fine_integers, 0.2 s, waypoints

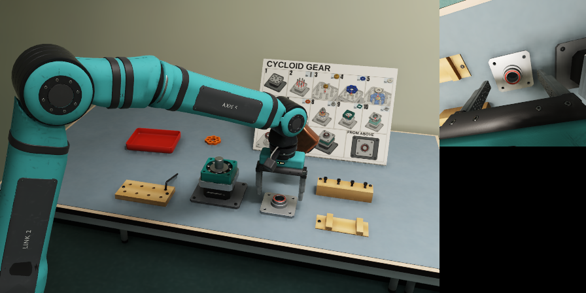R 507 -561 45, 0 0 -100, 11 99 0, 100. Camera -499 -557 749, 86 14 -49, 15 -99 -1
50678,-56062,4512,-1714,-31344,10,9979

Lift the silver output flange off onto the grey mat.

51187,-55193,8402,-1535,-31328,-22,9135
